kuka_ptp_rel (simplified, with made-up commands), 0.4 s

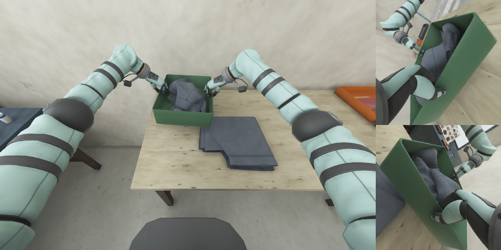R joints 79 37 -42 59 113 -84 -36, 666 -115 945, 25 -3 -97, 10 100 0, 0, tips 14 35 104, 18 45 105, 3 46 104. L joints 86 32 -44 37 125 -92 -58, 688 131 946, 26 -2 -96, 10 100 0, 0, tips 13 -34 104, 18 -43 106, 3 -44 106. Torso joints 202. Base. Head 0 40. Camera 169 0 1321, 64 0 -77, 0 -100 0

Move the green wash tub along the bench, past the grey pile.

R: PTP_REL {A1 -0.01, A2 0.02, A3 0.00, A4 0.05, A5 0.00, A6 0.00, A7 0.03}
L: PTP_REL {A1 -0.02, A2 0.03, A3 0.00, A4 0.08, A5 0.00, A6 0.01, A7 0.04}
SET_base({forward 0.9, left 8.4, turn_left 0.00})
